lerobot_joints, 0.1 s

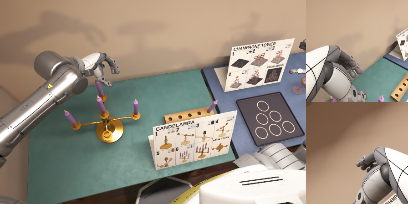R joints -17 36 79 116 -84 62 -138, 316 -593 558, 86 50 -11, 51 -80 30, 104, tips 9 -10 133, 25 112 135, 7 113 135, -11 113 131. L joints 97 66 -78 113 114 -42 32, 599 55 491, -29 -37 -88, -76 65 -2, 40, tips 14 -23 135, 25 -79 136, 7 -78 135, -11 -43 71. Torso joints 858. Base. Camera 185 171 1123, 36 -28 -89, -50 -86 7
{"right_j1.pos": -17.1, "right_j2.pos": 36.5, "right_j3.pos": 79.5, "right_j4.pos": 116.4, "right_j5.pos": -83.6, "right_j6.pos": 61.7, "right_j7.pos": -137.9, "right_grip.pos": 100, "right_thumb_x.pos": 8.8, "right_thumb_y.pos": -9.9, "right_thumb_z.pos": 133.1, "right_index_x.pos": 24.9, "right_index_y.pos": 112.2, "right_index_z.pos": 134.9, "right_middle_x.pos": 6.5, "right_middle_y.pos": 112.7, "right_middle_z.pos": 135.3, "right_ring_x.pos": -11.4, "right_ring_y.pos": 113.1, "right_ring_z.pos": 131.3, "left_j1.pos": 97.3, "left_j2.pos": 66.4, "left_j3.pos": -78.1, "left_j4.pos": 112.7, "left_j5.pos": 114.2, "left_j6.pos": -42.2, "left_j7.pos": 32.4, "left_grip.pos": 38, "left_thumb_x.pos": 13.9, "left_thumb_y.pos": -22.6, "left_thumb_z.pos": 134.5, "left_index_x.pos": 25.5, "left_index_y.pos": -78.7, "left_index_z.pos": 135.6, "left_middle_x.pos": 7.1, "left_middle_y.pos": -78.5, "left_middle_z.pos": 135.4, "left_ring_x.pos": -11.1, "left_ring_y.pos": -43.1, "left_ring_z.pos": 71.2, "t1.pos": 857.9, "forward.pos": 0.0, "left.pos": 0.0, "turn_left.pos": 0.0}

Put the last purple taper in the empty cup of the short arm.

{"right_j1.pos": -17.1, "right_j2.pos": 36.6, "right_j3.pos": 79.5, "right_j4.pos": 116.3, "right_j5.pos": -83.5, "right_j6.pos": 61.7, "right_j7.pos": -137.9, "right_grip.pos": 100, "right_thumb_x.pos": 8.8, "right_thumb_y.pos": -9.9, "right_thumb_z.pos": 133.1, "right_index_x.pos": 24.9, "right_index_y.pos": 112.2, "right_index_z.pos": 134.9, "right_middle_x.pos": 6.5, "right_middle_y.pos": 112.7, "right_middle_z.pos": 135.4, "right_ring_x.pos": -11.4, "right_ring_y.pos": 113.0, "right_ring_z.pos": 131.4, "left_j1.pos": 101.2, "left_j2.pos": 60.8, "left_j3.pos": -79.2, "left_j4.pos": 111.6, "left_j5.pos": 114.0, "left_j6.pos": -41.0, "left_j7.pos": 36.7, "left_grip.pos": 38, "left_thumb_x.pos": 14.4, "left_thumb_y.pos": -22.6, "left_thumb_z.pos": 134.6, "left_index_x.pos": 25.5, "left_index_y.pos": -78.8, "left_index_z.pos": 135.6, "left_middle_x.pos": 7.1, "left_middle_y.pos": -78.5, "left_middle_z.pos": 135.4, "left_ring_x.pos": -11.1, "left_ring_y.pos": -43.1, "left_ring_z.pos": 71.2, "t1.pos": 857.6, "forward.pos": 0.2, "left.pos": 0.1, "turn_left.pos": 0.0}
